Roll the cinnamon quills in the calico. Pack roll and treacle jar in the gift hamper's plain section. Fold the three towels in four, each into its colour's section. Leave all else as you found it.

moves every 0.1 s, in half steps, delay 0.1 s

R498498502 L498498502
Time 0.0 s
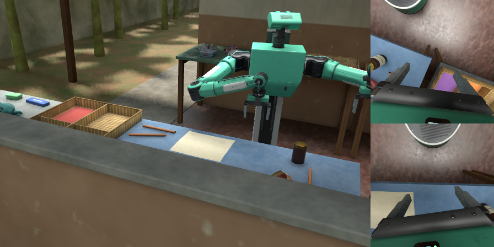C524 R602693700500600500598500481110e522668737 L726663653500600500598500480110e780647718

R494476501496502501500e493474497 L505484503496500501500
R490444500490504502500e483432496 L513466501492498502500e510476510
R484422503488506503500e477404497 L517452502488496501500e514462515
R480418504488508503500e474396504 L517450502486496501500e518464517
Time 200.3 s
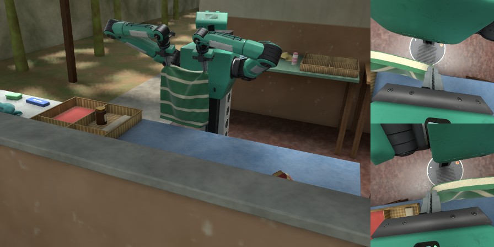C524 R480639760517590539592500460003e397595795 L532638738517591538592500460003e604599672

R503554503 L500552502
R500560500 L500558498
R500558498e494520489 L500558498
R502560500e495518487 L502558500
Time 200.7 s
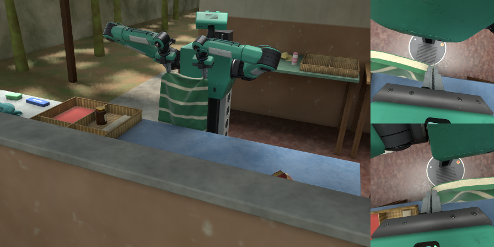C524 R480651761517590540592500460003e395600792 L532650737517591539592500460003e602606669

R502560502 L502558502
R502558500 L502558500
R502558500 L500558498e496528491
R500556498 L500558498e494526491
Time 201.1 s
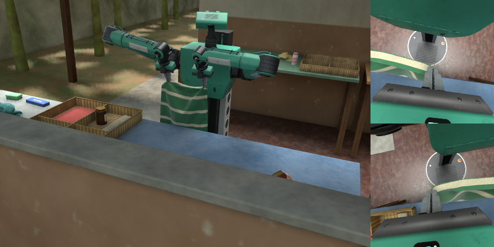C524 R480664760517590539592500460003e393605789 L532663737517591539592500460003e601612667

R498556498 L500560500e494530491
R500558500 L502562500e494534491
R500556500 L502556498e496534491
R500532500 L502534500e499520494
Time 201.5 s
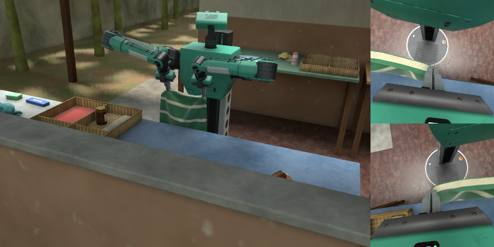C524 R479677760517590539592500460003e392610785 L531677737517591539592500460003e600619665

hold
R502498502
hold
hold
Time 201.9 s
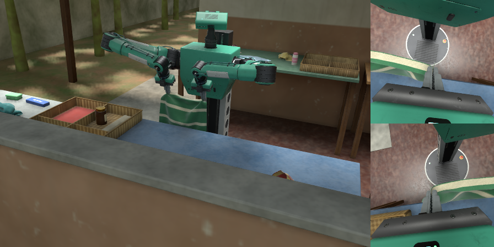C524 R479680760517590539592500460003e392611785 L532680737516591538592500460003e599619665

hold
hold
hold
hold
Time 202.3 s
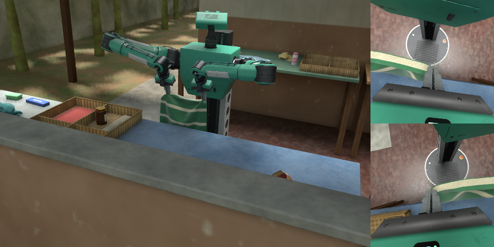C524 R479680760517590539592500460003e392611785 L532680737516591538592500460003e599619665

hold
hold
hold
hold
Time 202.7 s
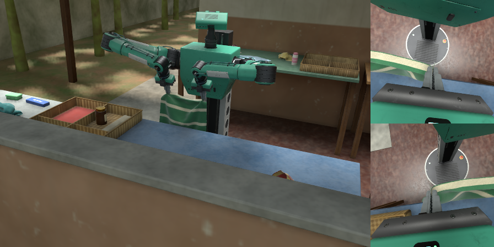C524 R479680760517590539592500460003e392611785 L532680737516591538592500460003e599619665

hold
hold
hold
hold
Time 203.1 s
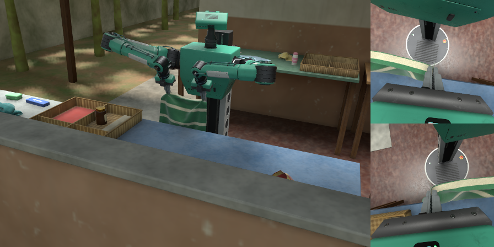C524 R479680760517590539592500460003e392611785 L532680737516591538592500460003e599619665

hold
hold
hold
hold
R495502485498500500500 L495504485
